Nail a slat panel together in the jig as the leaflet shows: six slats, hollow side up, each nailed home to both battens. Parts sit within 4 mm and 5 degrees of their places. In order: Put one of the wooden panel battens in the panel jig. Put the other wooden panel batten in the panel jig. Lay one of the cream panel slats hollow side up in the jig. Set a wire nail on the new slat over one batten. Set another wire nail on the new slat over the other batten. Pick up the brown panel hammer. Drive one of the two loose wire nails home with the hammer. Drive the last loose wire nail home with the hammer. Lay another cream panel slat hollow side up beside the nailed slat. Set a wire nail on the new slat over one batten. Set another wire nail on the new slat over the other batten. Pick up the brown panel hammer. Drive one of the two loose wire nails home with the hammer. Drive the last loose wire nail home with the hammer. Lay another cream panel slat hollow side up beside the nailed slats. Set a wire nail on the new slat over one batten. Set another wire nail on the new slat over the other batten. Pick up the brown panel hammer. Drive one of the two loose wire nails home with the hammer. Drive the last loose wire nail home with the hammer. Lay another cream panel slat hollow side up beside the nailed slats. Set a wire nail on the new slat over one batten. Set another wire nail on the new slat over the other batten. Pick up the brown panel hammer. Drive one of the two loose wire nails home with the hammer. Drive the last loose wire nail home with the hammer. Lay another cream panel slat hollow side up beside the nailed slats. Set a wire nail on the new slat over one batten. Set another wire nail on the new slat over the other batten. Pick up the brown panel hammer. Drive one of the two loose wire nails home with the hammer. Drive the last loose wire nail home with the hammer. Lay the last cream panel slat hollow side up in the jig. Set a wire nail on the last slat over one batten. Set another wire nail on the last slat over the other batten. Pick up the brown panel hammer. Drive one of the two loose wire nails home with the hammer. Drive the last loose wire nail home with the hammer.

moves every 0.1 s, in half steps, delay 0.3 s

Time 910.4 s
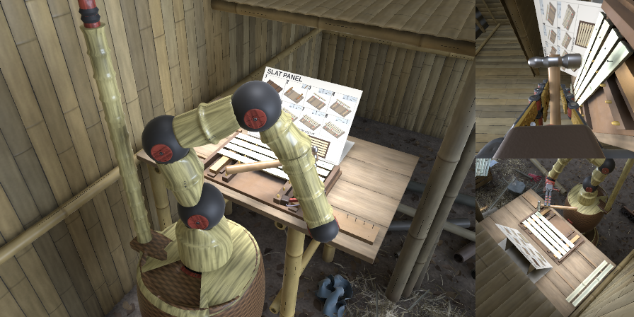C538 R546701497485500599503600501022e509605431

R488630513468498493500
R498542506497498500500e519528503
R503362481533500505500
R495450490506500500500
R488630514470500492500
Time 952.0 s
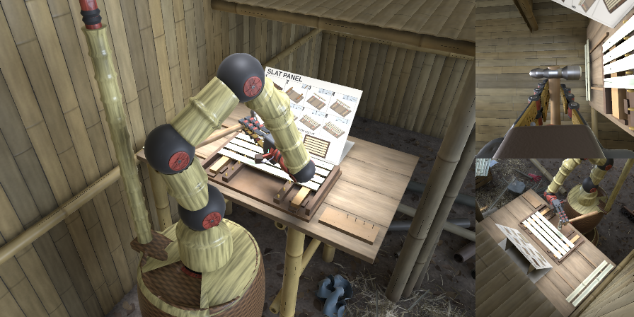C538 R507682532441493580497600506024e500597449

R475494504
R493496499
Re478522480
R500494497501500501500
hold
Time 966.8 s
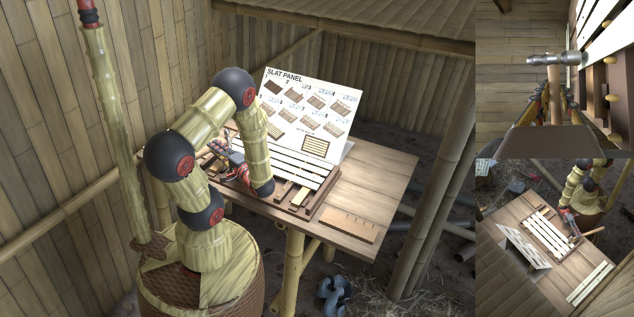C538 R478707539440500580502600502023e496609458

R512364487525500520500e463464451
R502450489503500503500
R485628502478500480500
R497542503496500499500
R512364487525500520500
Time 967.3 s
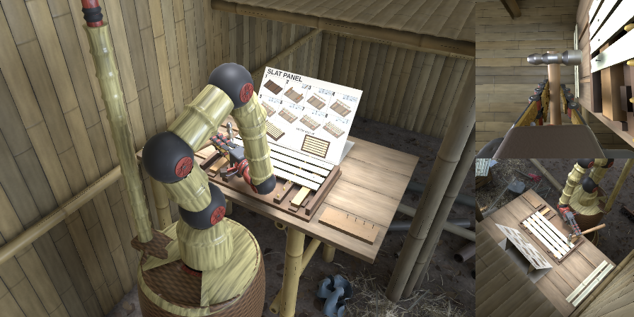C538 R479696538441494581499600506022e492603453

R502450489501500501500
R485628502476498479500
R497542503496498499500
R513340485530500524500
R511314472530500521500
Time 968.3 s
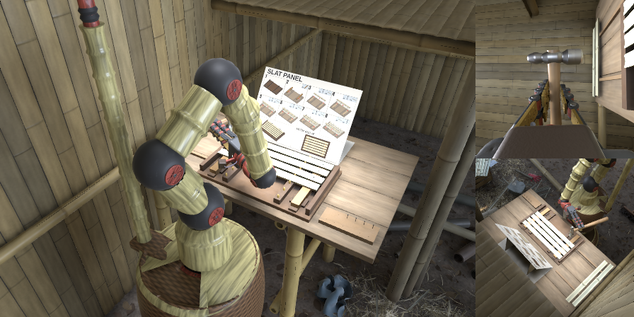C538 R477685534441486580494599513022e489599449

hold
hold
hold
R522496493499500499500
R546496487496500496500
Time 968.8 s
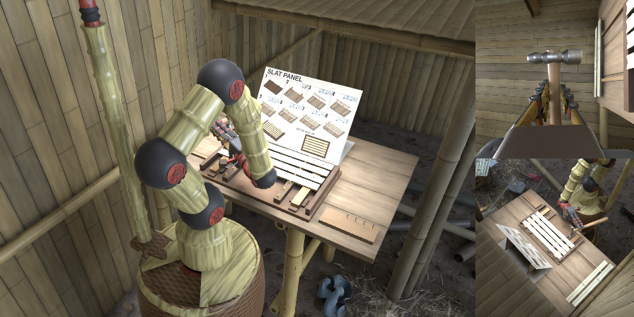C538 R478685535441484579493599514022e489600450

R578496481493500493500
R601496477490500494500
R612494473490500494500
R615496473490502494500
R613496475488502492500e536504489
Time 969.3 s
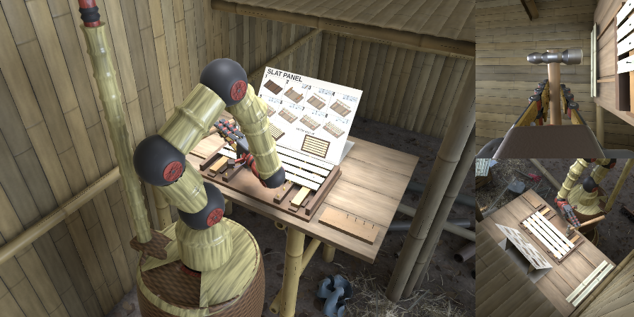C538 R484685534440488579495599512022e492599448

R612496473488500492500
R612496473490500491500
R613498475490502491500
R615502476485500487500
R615504476481498483500
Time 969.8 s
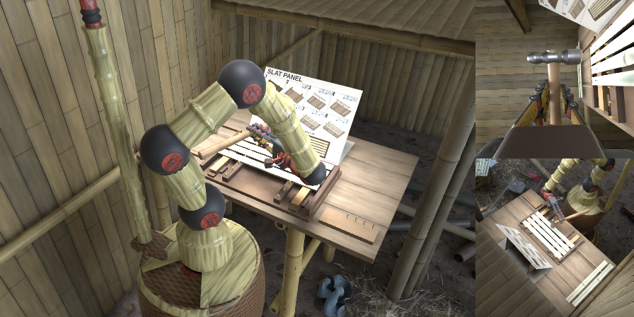C538 R513685527440500580500600500022e502600446

R613506477476496479500
R613508477476496476500
R612508479476496476500
R612508479477496477500
R612510479477496477500
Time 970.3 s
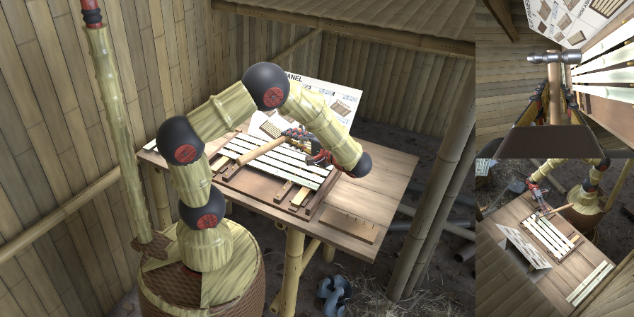C538 R546687520439522576513598483022e515601445

R613510477476496476500
R613508477476496476500
R612508479476496476500
R612510479476496476500
R612512482476496473500
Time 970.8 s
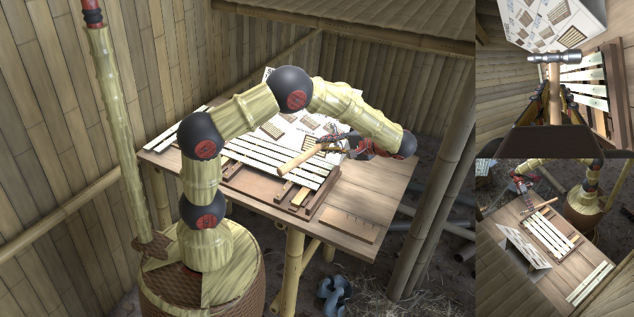C538 R577691514442549565533587464022e528604447

R611516489476496473500
R605522496476496473500
R588526503477494472500
R573526508477490469500
R560524513478488467500
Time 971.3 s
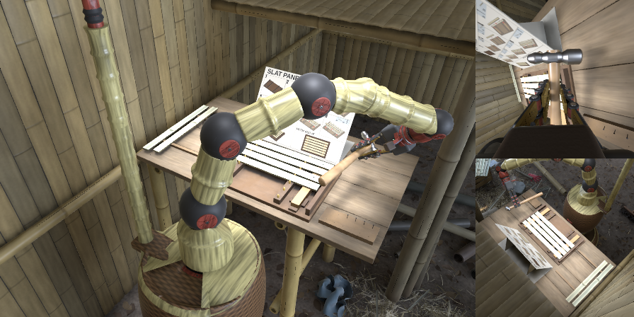C538 R606696510452573548551568448022e543611451

R558528519478488467500
R558532522478488467500
R558534525477488466500
R557536523477488466500
R554536524478488467500
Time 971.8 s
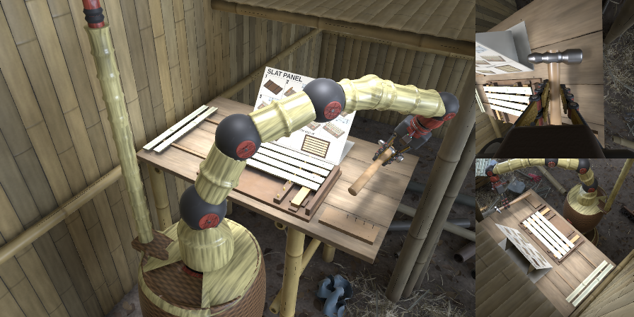C538 R626704512469591527570541441022e550618460

R550540522480490472500
R542548519483492474500
R526558513490494484500
R509562505
R500548500
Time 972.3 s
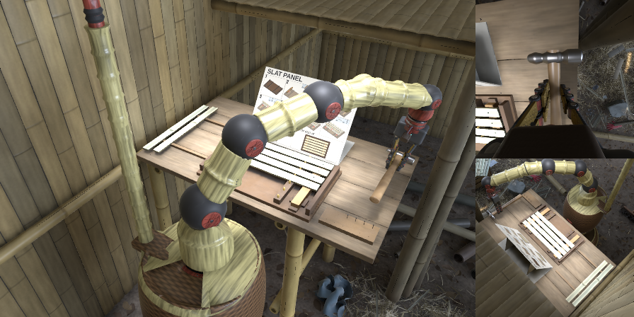C538 R641716518493600505582509444022e552625471

R499528499
R499506499
R496500499
hold
hold
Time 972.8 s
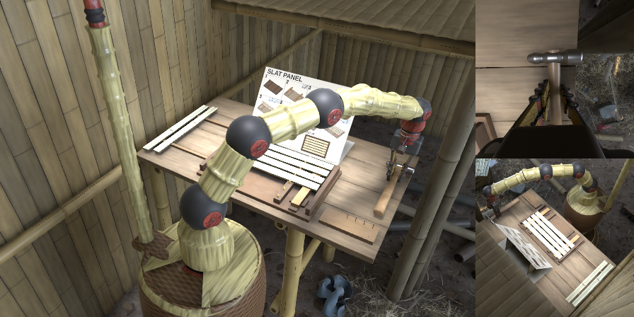C538 R645730520500600500584500446022e554631474

R496502499497500500520
Re509526508
hold
hold
hold
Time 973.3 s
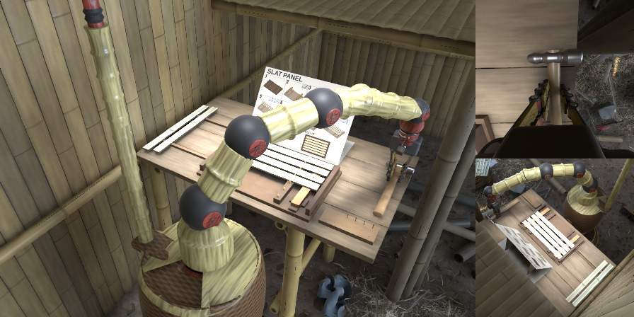C538 R645731520501600500584499446022e554631474

hold
R497498500
hold
hold
hold
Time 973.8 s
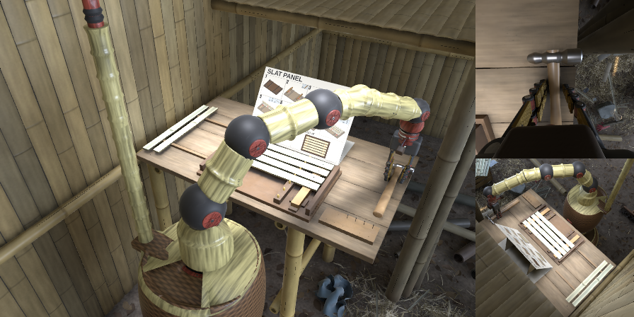C538 R645731520501600500584499446039e554632474

R497482500
R499466501
R506444511500502500500
R513438522
R516450525500504500500
R513468522
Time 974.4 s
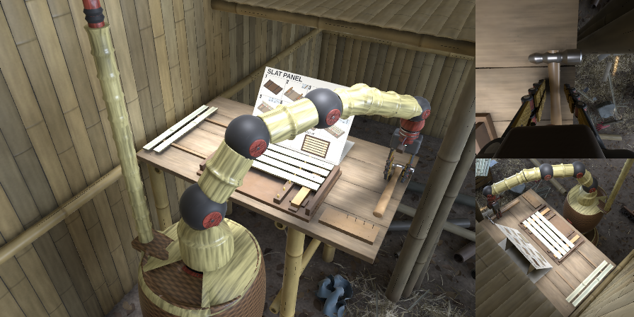C538 R645728520500600500584500446042e554631474

R505484512
hold
hold
hold
hold
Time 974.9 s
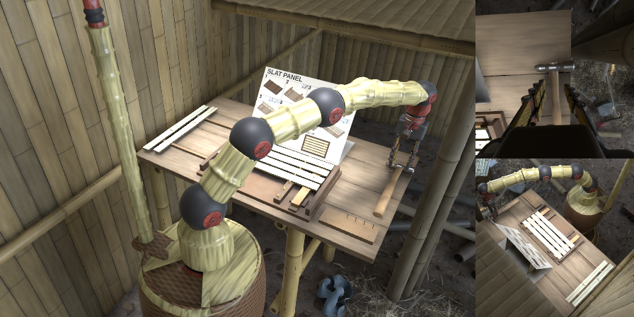C538 R648718526500600500583500444042e556632477

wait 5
R494494500
hold
hold
hold
R501512501
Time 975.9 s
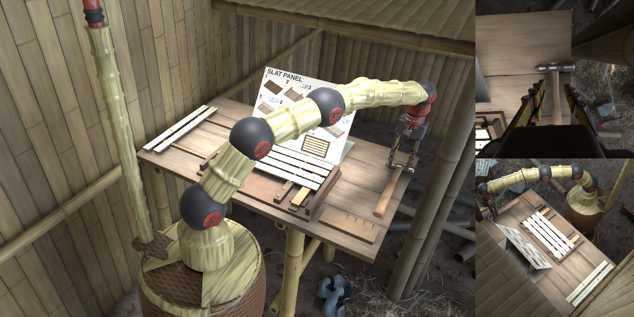C538 R648718526500600500583500444042e556632477

R507528504500498500500
R506540502
R501540501
R497536500
R496530499
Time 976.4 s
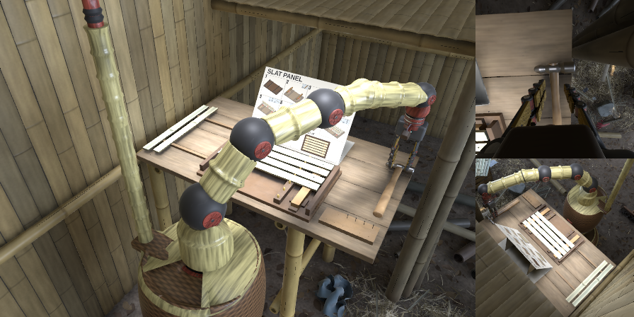C538 R649721526500600500583500445042e557634477

R496516499
hold
hold
R497496500500500500460
R499496499500500500460
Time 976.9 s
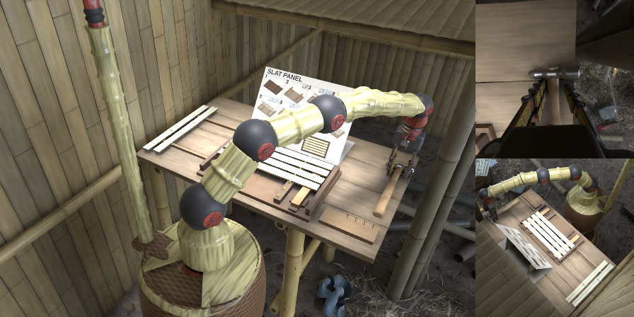C538 R649730526500600500583500445042e558638478

R499496499500500500460
Re503518503
hold
R496496499500500500462
hold
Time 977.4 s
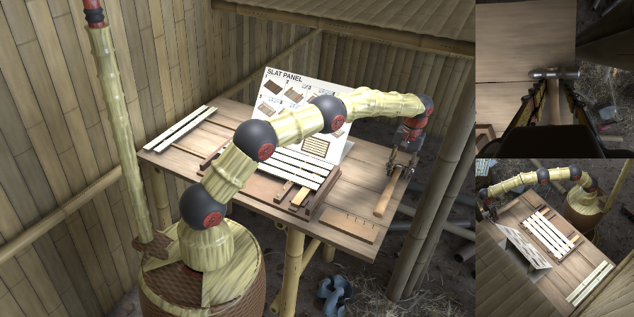C538 R650731526500600500583500445042e558639478

hold
hold
hold
hold
hold
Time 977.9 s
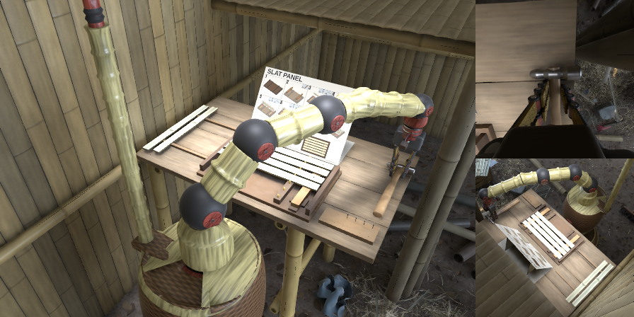C538 R649730526500600500583500445024e558639478

R497474500
R496450499
R487420494506502502500
R471406485509502508500
R454416473514506518500
R441436467520510526500
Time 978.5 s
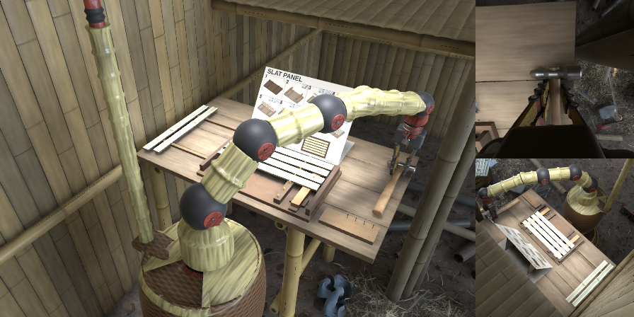C538 R649729527499600499583500445024e558637478

R434452463525512530500
R431452463525512530500
R430450462523510531500
R428452463523510531500
R427454468523510531500
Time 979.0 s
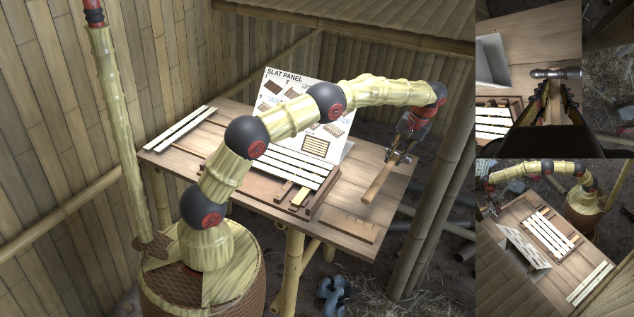C538 R638710520484598515578522441024e553623468

R423458472523510531500
R417458480525510530500
R407462487524508527500
R396464497526506525500
R389470508526506525500
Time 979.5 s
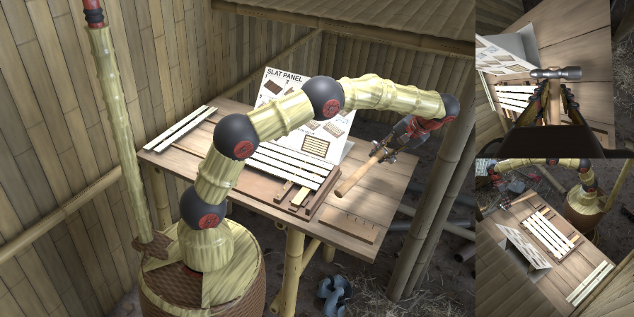C538 R619699511462585537562553442024e548614456

R385474516524506524500
R385478519525504522500
R384478520525504522500
R385478519525504522500
R385478519525504522500
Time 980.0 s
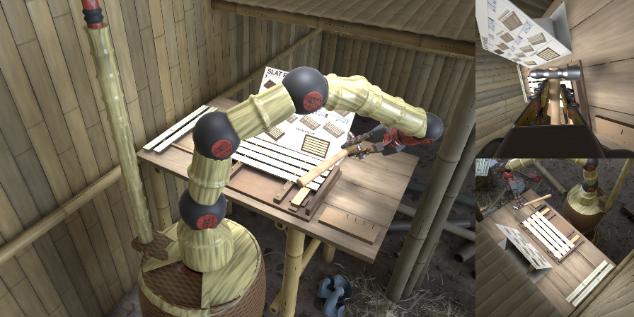C538 R592693512449564558543577453024e535604448

R384478520525504522500
R384480520525504522500
R385480521525502522500
R385480521527502524500
R387482523525504522500
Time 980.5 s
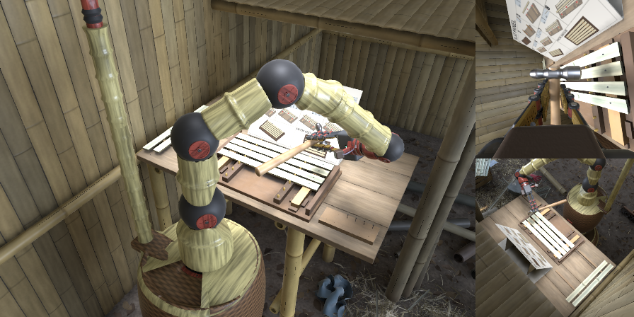C538 R563688517443539572526592471024e520599446

R387486523522504520500
R385488524521500516500
R385490527519498514500
R387492531516498512500
R389492532518498510500
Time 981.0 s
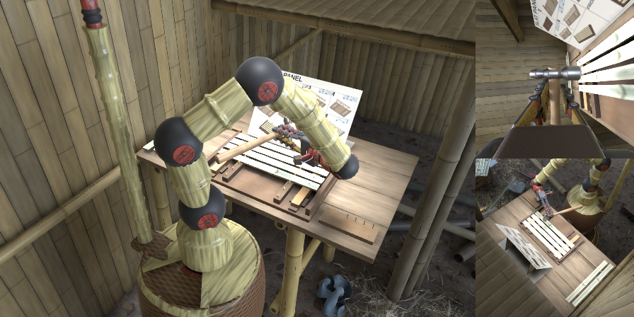C538 R533685524442511580507599492024e509597446

R388494530518498510500
R391494529516500512500
R395494528515500510500
R416496519512498508500
R444496512509498505500
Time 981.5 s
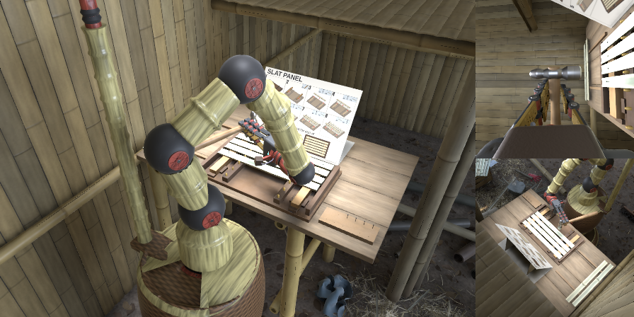C538 R504683532441492580497600508024e501598450

R472496505
Re476520484
Re478520480
R500494497501500501500
hold
